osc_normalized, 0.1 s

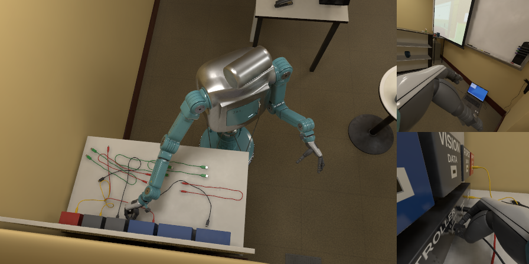R 382 -801 44, 54 -41 -73, -54 -84 7, 2, tips 14 36 123, 16 60 125, 7 46 63. L 530 197 192, 53 -62 -58, -76 -65 0, 96, tips 15 12 123, 21 -106 124, 4 -106 125. Base. Camera 734 -455 1781, -37 11 -92, 39 92 -4

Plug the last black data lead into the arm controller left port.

[0.000, 0.000, 0.000, 0.000, 0.000, 0.000, 1.00, -0.010, -0.070, 0.025, -0.016, 0.078, 0.031, 0.000, 0.000, 0.000, 0.000, 0.000, 0.000, 0.000, 0.000, 0.000, -1.00, 0.000, 0.000, 0.000, 0.000, 0.000, 0.000, 0.000, 0.000, 0.000, 0.000, 0.000, 0.000]
